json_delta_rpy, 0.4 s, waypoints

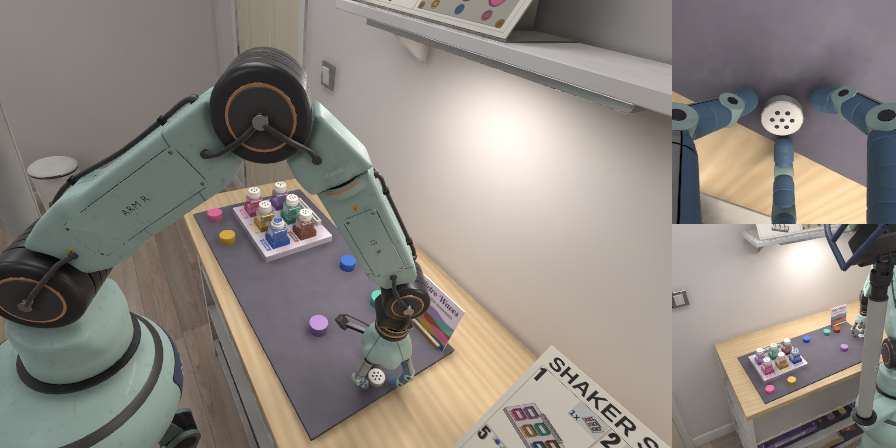R 429 -237 23, 0 0 -100, 100 8 0, 48, tips 0 -32 146, 28 16 146, -28 16 146. Base. Camera 89 -485 685, 49 64 -60, 84 -54 10

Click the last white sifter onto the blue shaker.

{"arm": {"position": {"x": -0.3, "y": 0.3, "z": -1.0}, "grip": 0.21, "thumb": {"thumb_x": 0.0, "thumb_y": 4.0, "thumb_z": 0.0}, "index": {"index_x": -3.0, "index_y": -2.0, "index_z": 0.0}, "middle": {"middle_x": 4.0, "middle_y": -2.0, "middle_z": 0.0}}, "base": {"forward": 0.0, "left": 0.1, "turn_left": 0.0}}
